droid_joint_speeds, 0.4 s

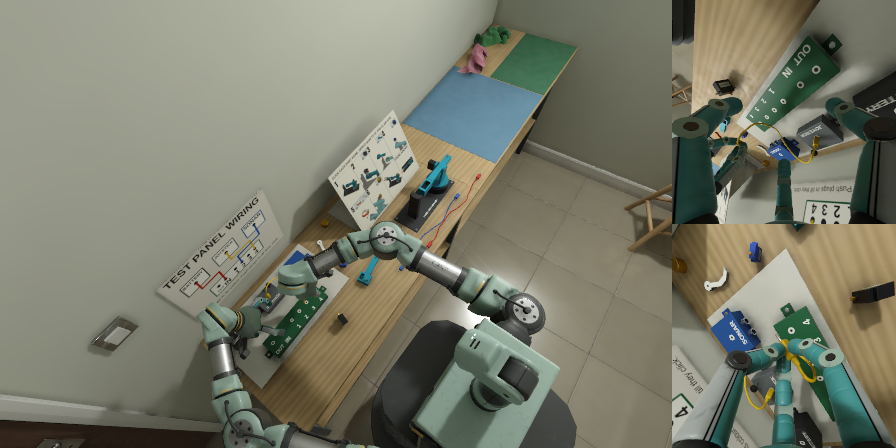R joints 96 -1 -100 66 -131 112 91, 587 7 953, 16 -24 -96, -46 84 -29, 5, tips 0 -7 147, 13 6 149, -10 5 150. L joints 89 32 -84 62 -104 107 69, 599 183 973, -12 -39 -92, 28 87 -40, 104, tips 0 60 147, 52 -30 147, -52 -30 146. Torso joints 353. Base. Camera 142 212 2069, 41 -34 -85, -75 -65 -10

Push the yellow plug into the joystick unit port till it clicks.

[-0.14, 0.22, 0.34, -0.07, 0.19, -0.09, 0.23, 1.00, 0.000, 0.000, 0.000, 0.000, 0.000, 0.000, 0.000, 0.000, 0.000, 0.00, 0.00, 0.00, 0.00, 0.00, 0.00, 0.00, 0.27, 0.000, 0.000, 0.000, 0.000, 0.000, 0.000, 0.000, 0.000, 0.000, 0.000, 0.000, 0.000, 0.000]
